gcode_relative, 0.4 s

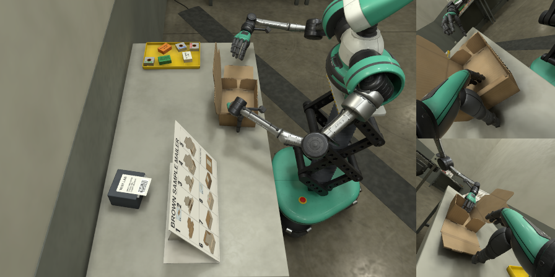R 459 -283 91, 25 61 -75, 22 72 66, 96, tips 15 -9 124, 21 102 125, 4 102 125, -13 103 122, -28 100 105. L 485 73 16, 1 -2 -100, 8 100 -2, 96, tips 15 12 123, 21 -106 124, 4 -106 125, -13 -107 122, -28 -105 102. Base. Camera 618 1160 1208, 0 -63 -77, -100 0 0

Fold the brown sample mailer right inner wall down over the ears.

T1 G91 G1 X1.7 Y-0.3 Z-2.6 A0.8 B0.7 C-0.1 S95.5
